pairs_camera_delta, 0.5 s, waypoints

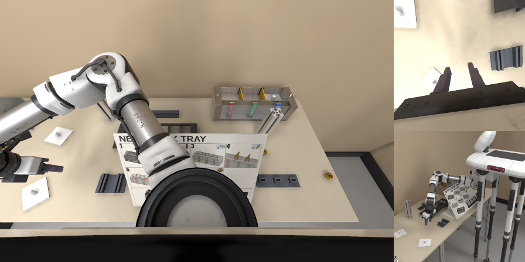R -498 131 517, 2 33 94, 100 -2 -2, 40. Base. Head 0 57. Camera 615, 0 -54 -84

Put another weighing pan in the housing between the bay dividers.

position x=-111 y=+68 z=-14 rotation rx=-1.2 ry=-3.3 rz=-3.0 grip=+1
